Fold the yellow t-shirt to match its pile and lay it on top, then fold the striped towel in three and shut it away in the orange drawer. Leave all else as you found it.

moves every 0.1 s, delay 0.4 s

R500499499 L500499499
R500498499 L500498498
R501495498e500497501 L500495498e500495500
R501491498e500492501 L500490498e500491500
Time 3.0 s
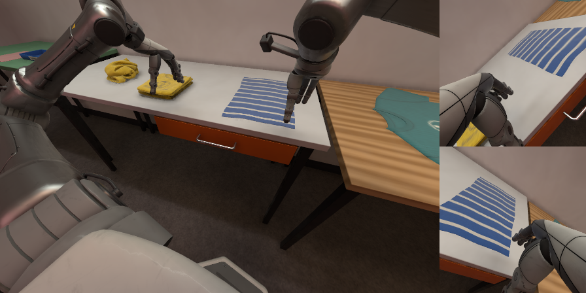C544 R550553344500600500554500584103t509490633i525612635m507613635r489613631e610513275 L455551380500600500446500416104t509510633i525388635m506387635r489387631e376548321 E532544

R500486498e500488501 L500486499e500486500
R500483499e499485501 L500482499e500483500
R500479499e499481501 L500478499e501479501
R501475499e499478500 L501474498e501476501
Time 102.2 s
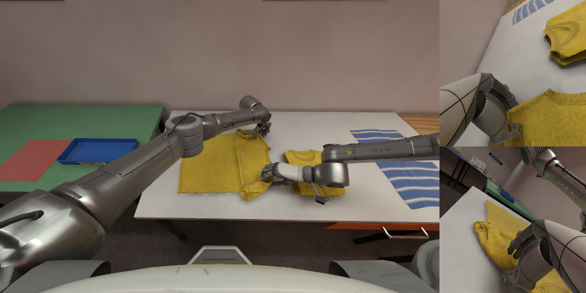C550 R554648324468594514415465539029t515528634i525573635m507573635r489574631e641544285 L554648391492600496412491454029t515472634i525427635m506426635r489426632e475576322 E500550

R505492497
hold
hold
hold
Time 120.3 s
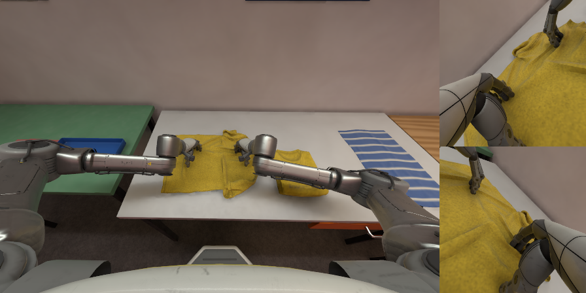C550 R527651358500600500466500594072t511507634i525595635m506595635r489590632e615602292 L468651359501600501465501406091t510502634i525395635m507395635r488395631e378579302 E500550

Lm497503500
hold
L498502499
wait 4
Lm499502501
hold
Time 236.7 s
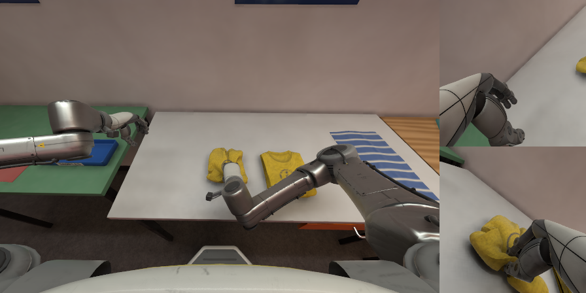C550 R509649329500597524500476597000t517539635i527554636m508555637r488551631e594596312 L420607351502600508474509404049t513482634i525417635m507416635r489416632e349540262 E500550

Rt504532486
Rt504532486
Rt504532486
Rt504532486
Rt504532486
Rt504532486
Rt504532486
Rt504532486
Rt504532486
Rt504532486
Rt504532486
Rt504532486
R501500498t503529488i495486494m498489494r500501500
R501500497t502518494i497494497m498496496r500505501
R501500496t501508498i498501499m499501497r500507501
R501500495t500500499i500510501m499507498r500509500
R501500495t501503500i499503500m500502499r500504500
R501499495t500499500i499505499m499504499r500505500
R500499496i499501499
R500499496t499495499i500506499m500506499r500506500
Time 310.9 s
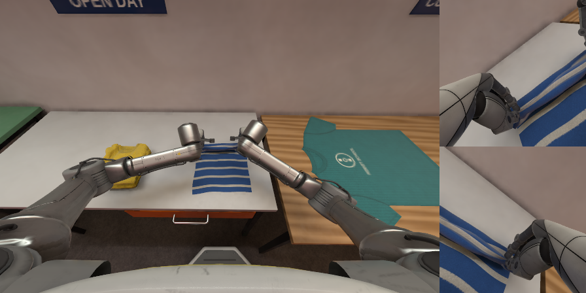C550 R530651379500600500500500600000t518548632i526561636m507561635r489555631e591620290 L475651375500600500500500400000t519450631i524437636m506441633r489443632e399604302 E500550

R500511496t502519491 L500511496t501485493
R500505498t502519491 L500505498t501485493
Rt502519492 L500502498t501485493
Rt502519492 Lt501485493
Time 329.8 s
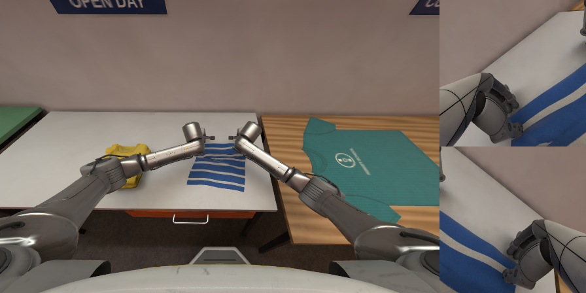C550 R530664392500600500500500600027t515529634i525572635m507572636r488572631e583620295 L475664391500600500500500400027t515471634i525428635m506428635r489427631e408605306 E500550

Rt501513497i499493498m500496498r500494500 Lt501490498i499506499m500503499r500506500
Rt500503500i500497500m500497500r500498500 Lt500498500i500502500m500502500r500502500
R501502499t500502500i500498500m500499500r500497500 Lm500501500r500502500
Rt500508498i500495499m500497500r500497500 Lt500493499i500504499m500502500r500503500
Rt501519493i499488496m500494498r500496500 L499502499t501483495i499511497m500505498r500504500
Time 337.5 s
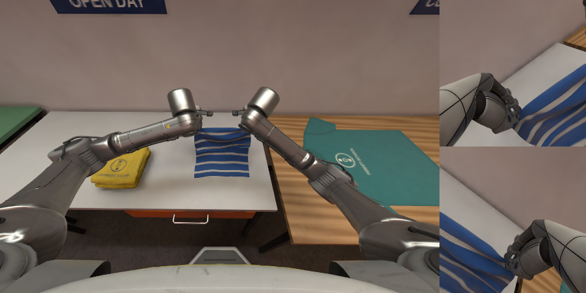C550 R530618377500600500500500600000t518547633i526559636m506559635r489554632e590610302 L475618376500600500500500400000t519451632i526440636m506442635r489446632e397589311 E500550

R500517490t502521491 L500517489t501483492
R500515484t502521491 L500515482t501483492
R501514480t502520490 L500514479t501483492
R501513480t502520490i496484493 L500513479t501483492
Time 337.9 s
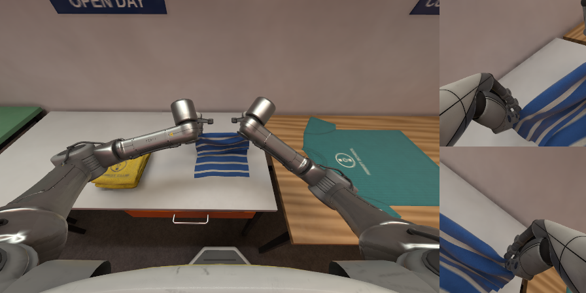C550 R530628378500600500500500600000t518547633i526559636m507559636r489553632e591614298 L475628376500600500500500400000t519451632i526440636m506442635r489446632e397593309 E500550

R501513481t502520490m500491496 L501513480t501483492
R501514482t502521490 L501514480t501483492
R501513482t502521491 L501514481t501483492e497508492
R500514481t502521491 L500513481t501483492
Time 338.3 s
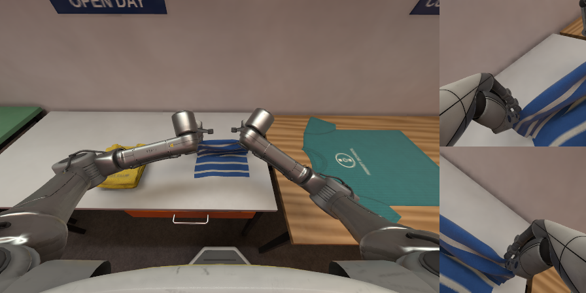C550 R530634373500600500500500600000t518547633i526559636m506559635r489553632e592618292 L475634371501600500500500400000t519451632i526440636m506442635r489446632e396598304 E500550

R500514481t502521491 L500514481t501483492
R500514482t502521491e506506487 L500514481t501483492
R500514483t502521491 L500515482t501483492
R500515483t502521491 L500515482t501483492
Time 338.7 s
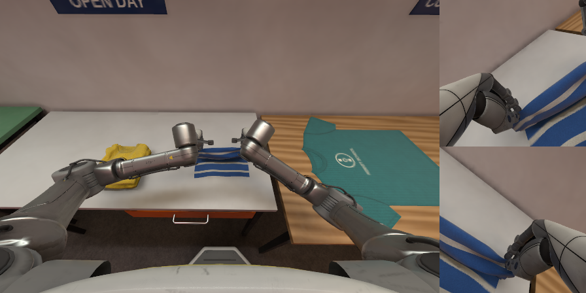C550 R531641365500600500500500600000t518547633i525559636m507558635r489553632e594622286 L475641362501600500500500400000t519451632i526440636m506442635r489446632e394602300 E500550

R501515482t502521490 L500515482t501483492
R500516482t502521490r500499500 L500515482t501483492
R500516483t502521490 L500516482t501483492
R500516483t502521491 L500516483t501483492e499507490
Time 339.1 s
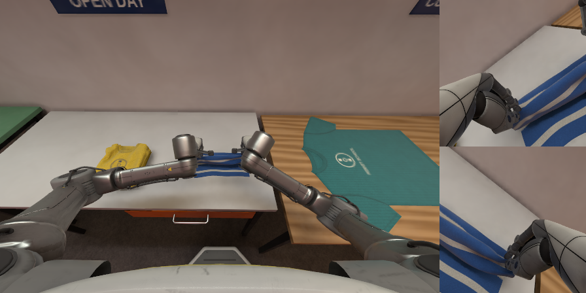C550 R531646359500600500500500600000t518547633i525559636m507559636r489553632e596625280 L475646356501600500500500400000t519451632i526440636m506442635r489446632e393606295 E500550

R500515485t502521491 L500516485t501483492e499506491
R500514486t502521491 L500514487t501483492e500506492
R501511490t502521490 L501511490t501483492e500505493
R500508492t502521490 L501508492t501483492
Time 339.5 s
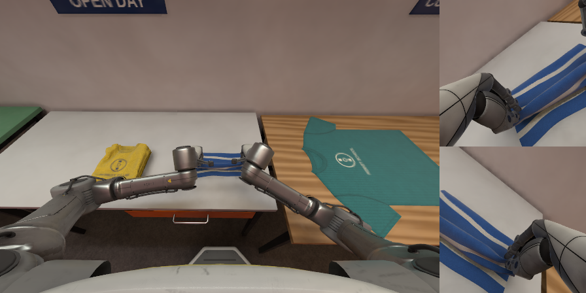C550 R531654351500600500500500600000t518547633i525559636m507559636r489552632e597629272 L475653348501600500500500400000t519451632i526440636m506442635r489446632e392611290 E500550

R500504495t502521490 L500504496t501483492
Rt502521491 Lt501483492
Rt502521491 L500499499t501483492
Rt502521491 Lt501483492
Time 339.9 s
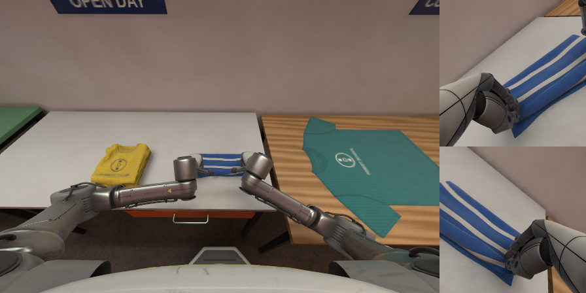C550 R531660346500600500500500600000t518547633i525560636m507559636r489552632e598631266 L475660343500600500500500400000t519451632i526440636m506442635r489446632e392613286 E500550

Rt502521490 Lt501483492
R500500498t501517492i497486494m499493496r500502500 L500500498t501487494i496514494m500505497r500499500
R500500496t500507497i498492497m500496498r500504500 L500500496t500496499i498508497m500502499r500497500
R500501495t499495501i499501499m500502499r500509500 L500500495t498509502i499499499m500496500r500491500
R501501495t499494502i500501500m500501500r500506500 L500500494t498509503m500498501r500494500
R501500495t498491502i500503500m500504500r500507500 L500500495t498513503i499497499m500495501r500493500
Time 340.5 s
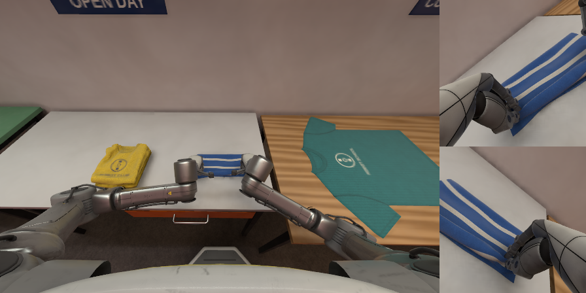C550 R531661345500600500500500600000t518547633i525560636m507559636r489552632e598631265 L475661342501600500500500400000t519451632i526440636m506442635r489446632e392614285 E500550

R500499495t499494501i500501500m500501500r500502500 L500500495t499506501i500498500m500498500r500498500
R500499496t499494500i500503500m500504500r500505500 L500500495t499505500i500496500m500496500r500495500
R500499495t500500499i500501500m500499500r500501500 L500499495t500499500i500499501m500499500r500499500
R500499495t500499499i500503500m500503500r500503500 L500499495t500503500i500496500m500496500r500496500
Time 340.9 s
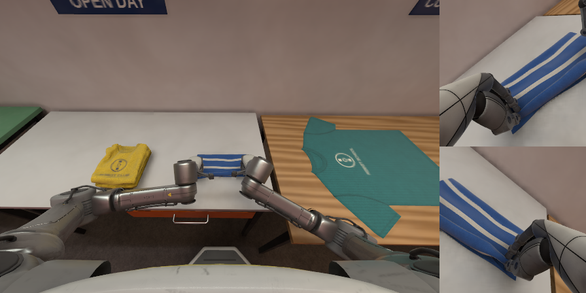C550 R531662343500600500500500600000t518545633i525560635m507560635r489558631e598632264 L475661341501600500500500400000t518454633i525440636m506440635r489441631e391615285 E500550

R500500495t500501500i500501500m500501500r500501500 L500499495t500501500i500499500m500499500r500499500
R500500495t499497500i500504500m500504500r500504500 L500499495t499504500i500496500m500496500r500496500
R500499495t499494500i500506500m500507500r500507500 L500499495t499506500i500494500m500494500r500494500
R500499494t498491500i500509500m500509500r500509500 L500500494t499509500i500491500m500491500r500491500
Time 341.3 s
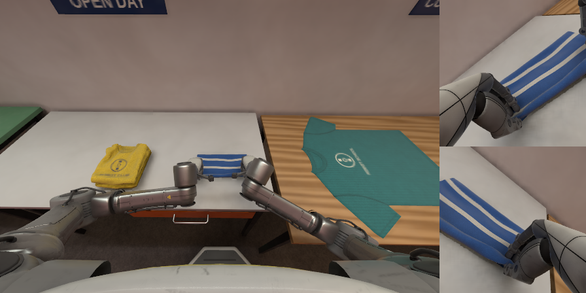C550 R531662342500600500500500600010t516537635i525563636m506563635r489563631e599632263 L475662339500600500500500400011t516463634i525436635m506436635r489436632e391615284 E500550

R500499492t498489500i500511500m500511500r500511500 L500500492t498510500i500489500m500489500r500489500
R500499490t498490500i500510500m500510500r500510500 L500499490t499508500r500491500
R500499489 L500499489i500495500m500495500
R500500488m500503500r500503500 L500499489e499501498
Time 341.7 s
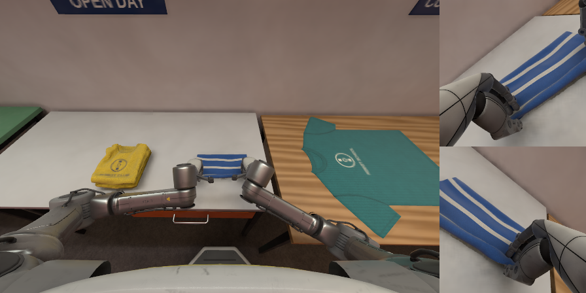C550 R531662340500600500500500600015t516535634i525567636m506567635r489567631e599632261 L475662337501600500500500400019t516467634i525432635m506432635r489431632e391616283 E500550

R500500488 L501499489t500501500e499501499
R500499489 L500499489e499501498
R500497490 L500498489
R500494491 L500494490
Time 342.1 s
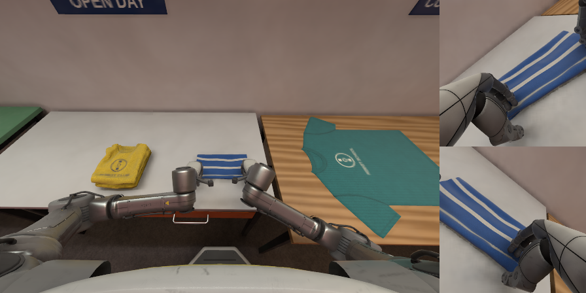C550 R531661336500600500500500600039t514523634i525579636m506579635r488580631e599633259 L475662333501600500500500400039t514477634i525421635m506421635r489420632e390617281 E500550

R500490492e503498501 L500491492
R500485494e503497505 L500486494
R500481496 L500481496
R500480498 L500479498
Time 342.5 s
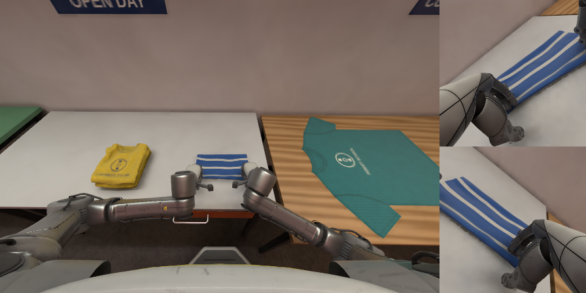C550 R531661333500600500500500600041t514522634i525580636m506580635r488580631e600633256 L475661330500600500500500400041t514478634i525421635m506420635r489419632e390617279 E500550

R500481499 L500481499
R500486499 L501487499
L501494499
hold
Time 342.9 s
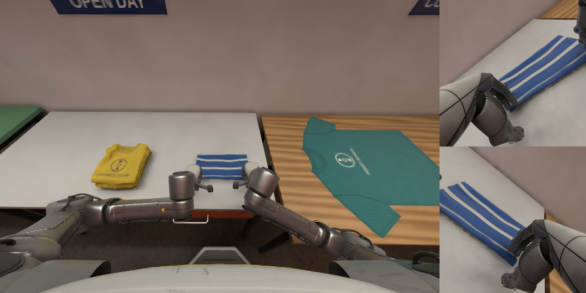C550 R531656330500600500500500600041t514522634i525580636m506580635r488580631e600633257 L475656327501600500500500400041t514478634i525421635m506420635r489419632e389617280 E500550

hold
L500499499
B496501500
B486502500
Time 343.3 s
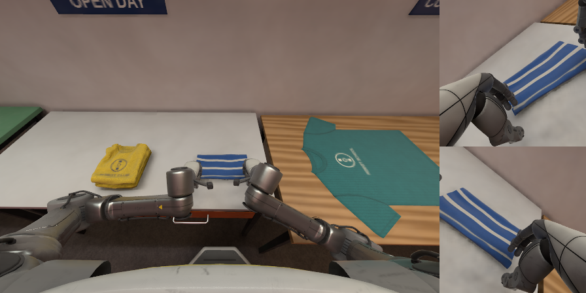C550 R531650330500600500500500600041t514522634i525580636m506580635r488580631e600633259 L475651327501600500500500400041t514478634i525421635m506420635r489419632e390616281 E500550

B474503501
B461504501
B451506501
B443507501
B438508501
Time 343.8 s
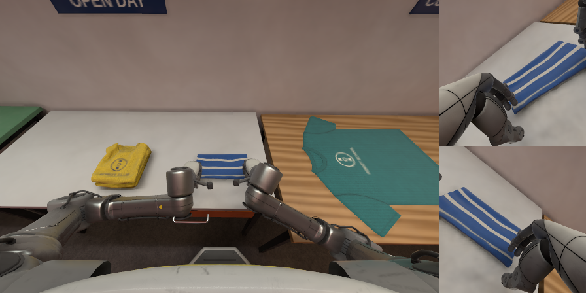C550 R531651329500600500500500600041t514522634i525580636m506580635r488580631e599633257 L475651326500600500500500400041t514478634i525421635m506420635r489419632e390616279 E500550

B435508501
B435508501
B437508501
B442507501
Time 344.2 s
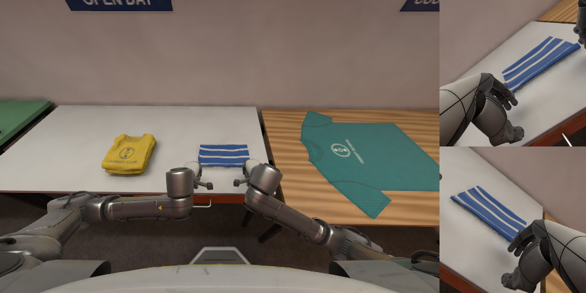C550 R531650329500600500500500600041t514522634i525580636m506580635r488580631e599633255 L475650326500600500500500400041t514478634i525421635m506420635r489419632e389616278 E500550

B450506501
B461505501
B473504501
B486502501
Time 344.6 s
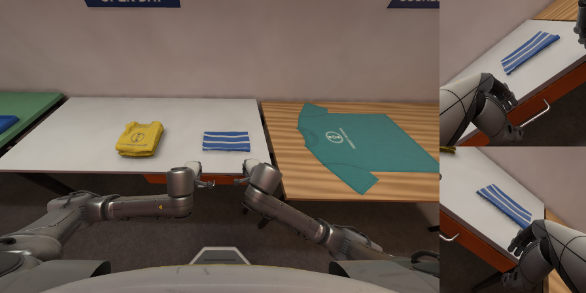C550 R531650330500600500500500600041t514522634i525580636m506580635r488580631e600633260 L475650327501600500500500400041t514478634i525421635m506420635r489419632e390616282 E500550

hold
hold
hold
hold
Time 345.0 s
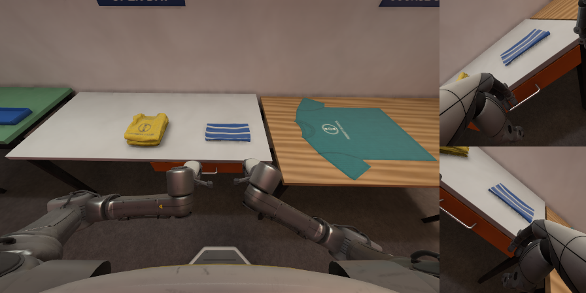C550 R531650331500600500500500600041t514522634i525580636m506580635r488580631e600633261 L475650328501600500500500400041t514478634i525421635m506420635r489419632e390616283 E500550

hold
hold
hold
hold
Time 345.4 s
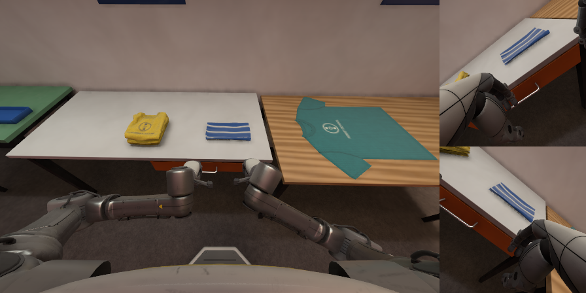C550 R531651330500600500500500600041t514522634i525580636m506580635r488580631e599633259 L475651327500600500500500400041t514478634i525421635m506420635r489419632e390616281 E500550

hold
hold
L500501499502500500500r500501500
L501504501505500500500t500499500i500501500m500501500
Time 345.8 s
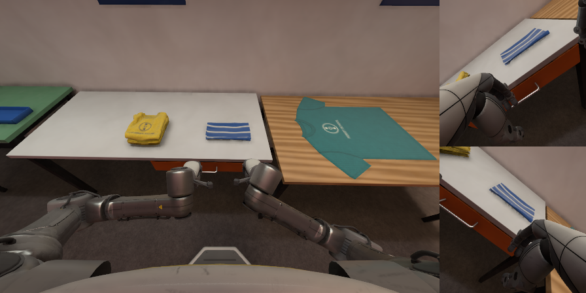C550 R531650330500600500500500600041t514522634i525580636m506580635r488580631e600633259 L475650327501600500500500400041t514478634i525421635m506420635r489419632e390616282 E500550

L501508503508500500500
L501511504510500500500t500498500i500502500m500502500r500502500
L501515506512500500500
L502517508514500500500t500498500r500502500
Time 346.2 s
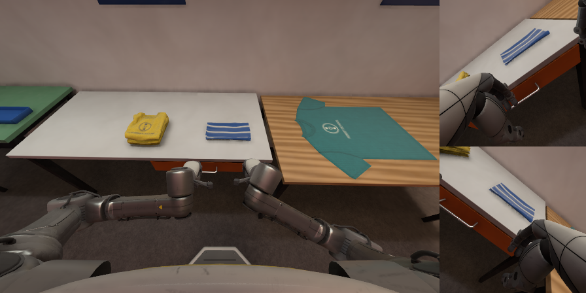C550 R531650330500600500500500600041t514522634i525580636m506580635r488580631e599633259 L475651327501600501500501400041t514478634i525421635m506420635r489420632e390616281 E500550

L502518510515500500500t500496499i500501500e501506491
L502519510515500500500t500498500i500502500m500502500r500502500e502506492
L502519511515500500500t500496499m500501500e503506492
L502519512515500499500t500492498i500505499m500503499r500502500e505507492
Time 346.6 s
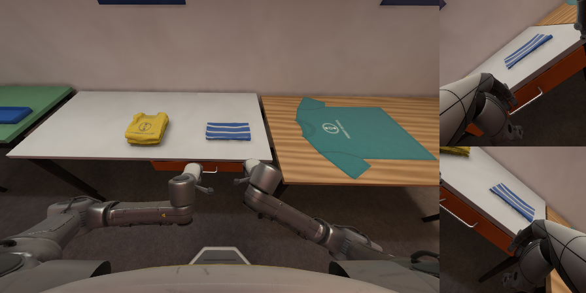C550 R531650330500600500500500600041t514522634i525580636m506580635r488580631e599633259 L476655330500599514500514401038t514476634i525422635m506422635r489422632e390618277 E500550

L501520513515500499500t500499500i500501500m501500500e506507494
L501521515515500500500t500495499i500503499m500502499r500501500e508507497
L501521516515500500500t499504501i500499500m500500501e510507499
L502521517515500500500t499500500i500501500r500501500e512507501
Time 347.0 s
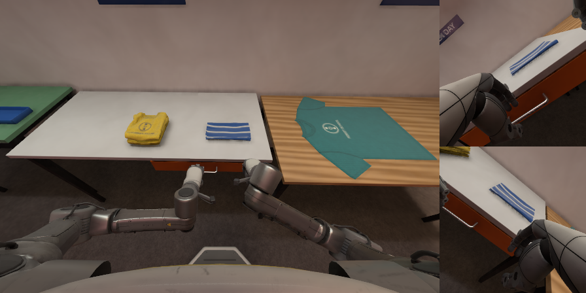C550 R531650330500600500500500600041t514522634i525580636m506580635r488580631e599633259 L477663335500594535500535406033t515473634i525424635m506424635r489424632e391621274 E500550

L501522518514500499500t500494499i500503500m500502500e514506504
L501521519511501499500t500501501i500499501m500501500
L500520518506501500500t499503501i500499501m500501500
L500517515502500500500
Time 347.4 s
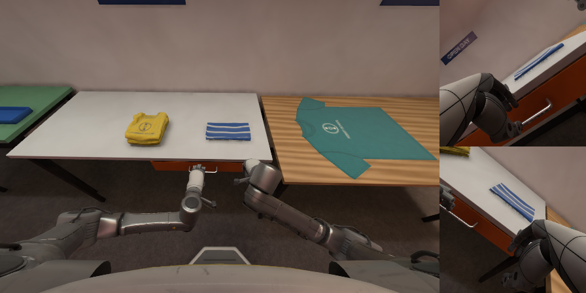C550 R531650330500600500500500600041t514522634i525580636m506580635r488580631e600633259 L477671343500584554500554416026t515469633i525427635m506425635r489425631e395624272 E500550

L499513511
L500508507
L500504503
hold
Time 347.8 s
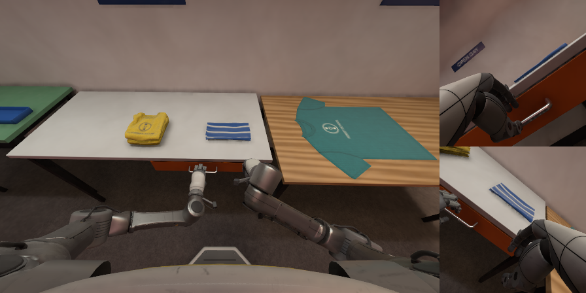C550 R531650330500600500500500600041t514522634i525580636m506580635r488580631e599633259 L478680351500574567499567426027t515470634i525427636m506426635r489426631e400627274 E500550

L500499499
hold
hold
L500500500
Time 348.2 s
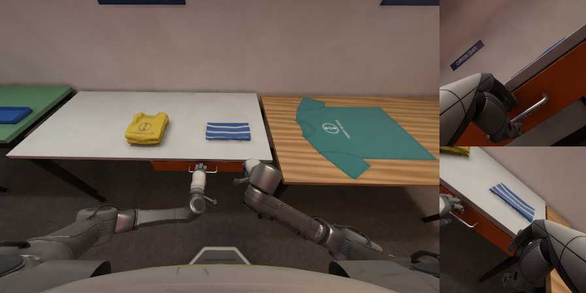C550 R531650330500600500500500600041t514522634i525580636m506580635r488580631e599633259 L478685355500574567500567426029t515472634i525426636m506426635r489426631e403628275 E500550

L500500501m500501500
L500501502
L500502503i500501500r500501500
L500503503
L500503503t500499500
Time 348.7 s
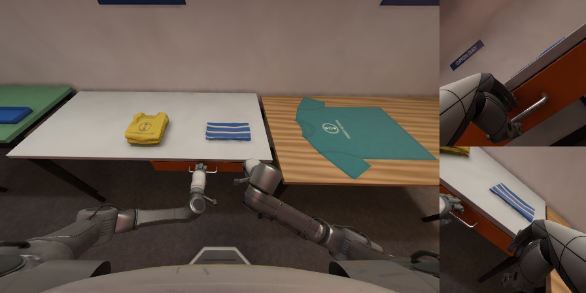C550 R531650330500600500500500600041t514522634i525580636m506580635r488580631e599633259 L478685355500574567500567426029t515472634i525426636m506426635r489426631e403628275 E500550

L500503503
L499503503
L499502502
L500500501
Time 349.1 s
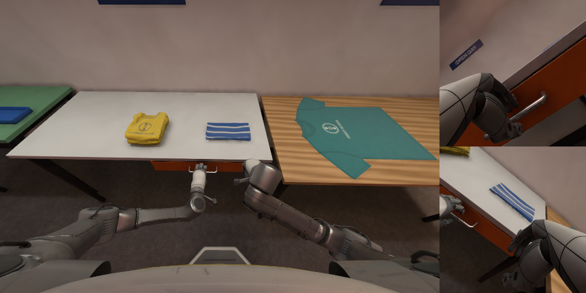C550 R531650330500600500500500600041t514522634i525580636m506580635r488580631e599633259 L478686356500574567500567426029t515472634i525427636m506427635r489426631e404628276 E500550

L500500500
hold
hold
hold
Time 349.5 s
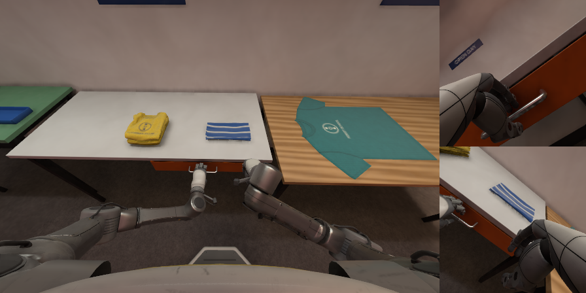C550 R531650330500600500500500600041t514522634i525580636m506580635r488580631e599633259 L477688358500574567500567426028t515471634i525427636m506427635r489427631e405628276 E500550

Lt501496500i500504500m500504500r500504500
Lt500495499i500504499m500502500
Lt502481495i499511497m500505498
Lt500499500i500501500m500502500
Lt500494498i500504499m500503499r500504500
L500498500t501482493i499509497m500506498r500505500
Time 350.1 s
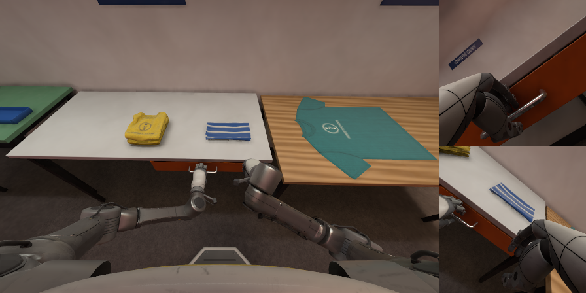C550 R531650330500600500500500600041t514522634i525580636m506580635r488580631e599633259 L477688358500574567500567426024t515469634i525429636m506429635r489429631e405628276 E500550

Lt504466484i497520492m500511496r500504500
Lt504465482i497519492m500510496r500503500
Lt504466482r500503500
Lt504466483i499519492m499508497r500503500
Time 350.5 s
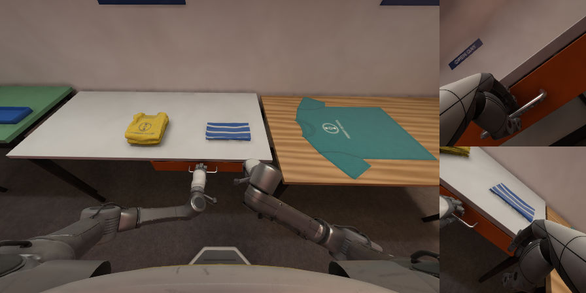C550 R531650330500600500500500600041t514522634i525580636m506580635r488580631e599633259 L477688358500574567500567426012t517462633i525435634m506432635r489432631e405628276 E500550

Lt504466482r500507497
Lt504466482r500507497
Lt504466482
Lt504465482r500505498
Lt504465482
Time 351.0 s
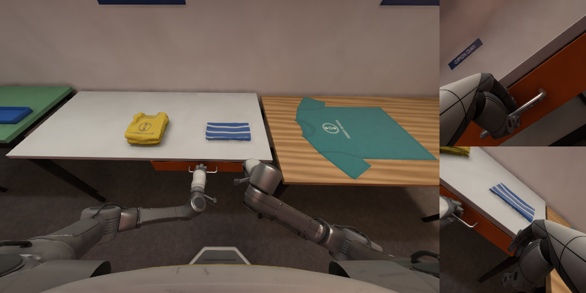C550 R531650329500600500500500600041t514522634i525580636m506580635r488580631e599633259 L477688358500574567500567426005t517459632i522438634m507437633r489436632e405628276 E500550

Lt504465481
Lt504465481
Lt504465481
Lt503465482
Lt503465482
Lt503465482
L500498499t504465482r500506498
L500498498t504465482
L500498497t504465482
L500498495t504465482
L500498493t504466481
L500498491t504466481
L500498489t504466481
L500498488t504466481
L500498486t504466482
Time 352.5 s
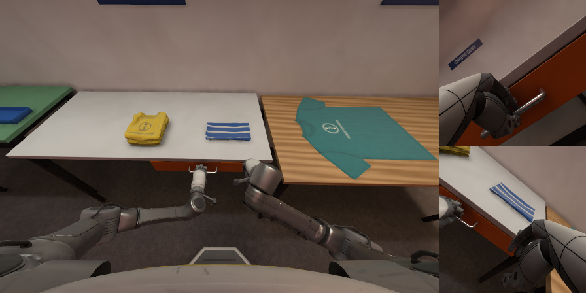C550 R531650329500600500500500600041t514522634i525580636m506580635r488580631e599633259 L477688357500574567500567426005t517459632i524438634m506437634r489437632e405628276 E500550

L500498484t504466482
L500498482t504466482
L500498481t504466481
L500498479t504466481
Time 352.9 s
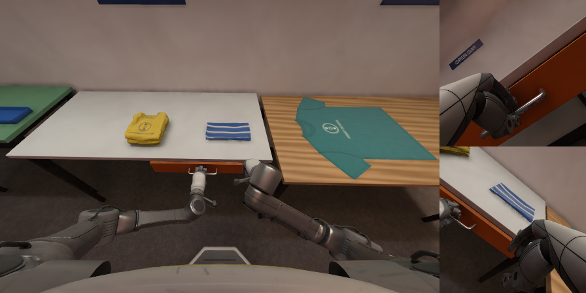C550 R531650329500600500500500600041t514522634i525580636m506580635r488580631e599633259 L477688354500574567500567426005t517459632i524438634m506437634r489437632e404628274 E500550

L500498477t504466481
L500498476t504466482
L500498476t504466482
L500498476t504466482
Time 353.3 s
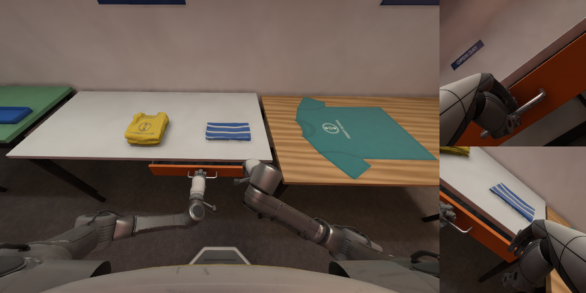C550 R531650329500600500500500600041t514522634i525580636m506580635r488580631e599633259 L477688348500574567499567426005t517459632i524438634m506437634r489437632e403630270 E500550

L500498476t504466481
L500498476t504466481
L500498477t504466481
L500498477t504466482
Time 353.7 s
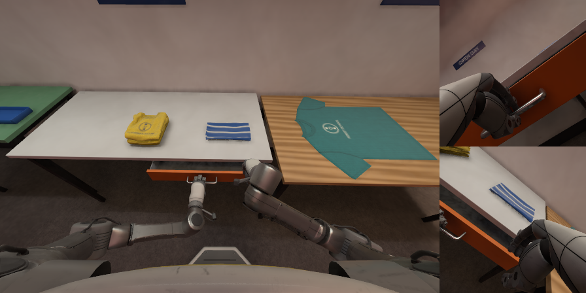C550 R531650329500600500500500600041t514522634i525580636m506580635r488580631e600633259 L477688340500574567500567426005t517459632i524438634m506437634r489437632e401631265 E500550

L500498477t504466482
L501498478t504466482
L501498480t504466481
L501498482t504466481
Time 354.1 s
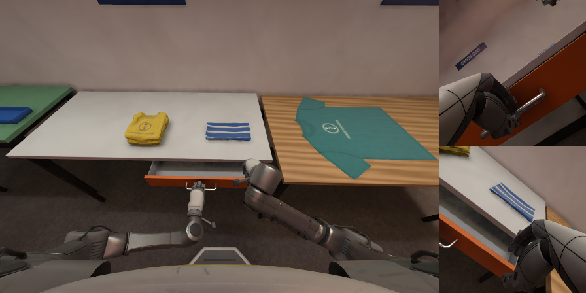C550 R531650329500600500500500600041t514522634i525580636m506580635r488580631e600633259 L477688331500574567499567426005t517459632i524438634m506437634r489437632e399632260 E500550

L501498483t504466482
L501498485t504466482
L501498486t504466481
L501498489t504466481
